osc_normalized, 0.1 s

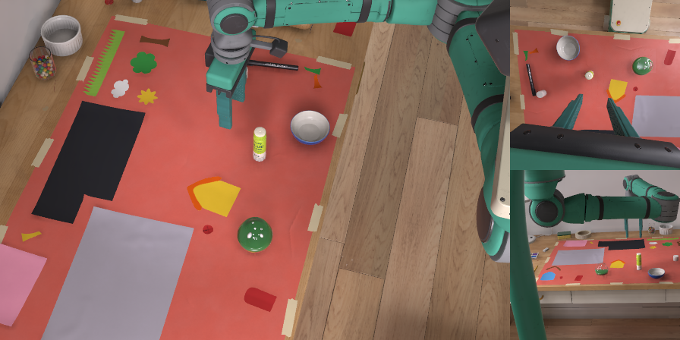R 555 -291 177, 1 0 -100, 8 100 0, 58. Camera 289 576 1368, 13 -53 -84, -97 -26 1

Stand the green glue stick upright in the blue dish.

[-0.078, -0.038, -0.079, -0.004, -0.006, -0.009, 0.09]
